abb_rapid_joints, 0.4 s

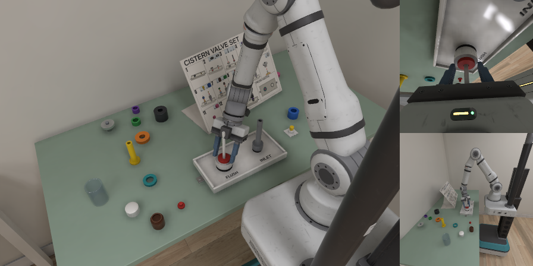R joints -7 31 133 44 37 24, 379 132 868, -25 38 -89, -84 -54 0, 53. Torso joints 520. Base. Camera -195 442 1627, 66 -27 -70, -43 -90 -7
MoveAbsJ [-7.1,31.3,132.9,43.7,36.6,24.4], vmax, fine, tool0;
g_MoveTo 52.7;
Set_torso [519.8];
Set_base [0.0,0.0,0.0];

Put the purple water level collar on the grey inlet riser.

MoveAbsJ [-7.1,19.8,132.5,35.0,45.9,35.9], vmax, fine, tool0;
Set_base [-0.1,0.0,0.0];
